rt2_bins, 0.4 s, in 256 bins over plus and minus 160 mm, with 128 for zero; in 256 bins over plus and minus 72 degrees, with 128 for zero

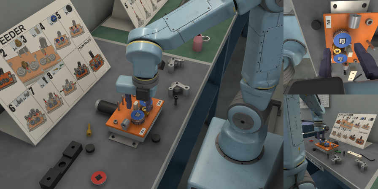R 324 204 103, 0 0 -100, 98 19 0, 43. Camera 63 773 698, 33 -68 -66, -91 -41 -3

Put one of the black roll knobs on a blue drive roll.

0 112 141 129 128 128 62 134
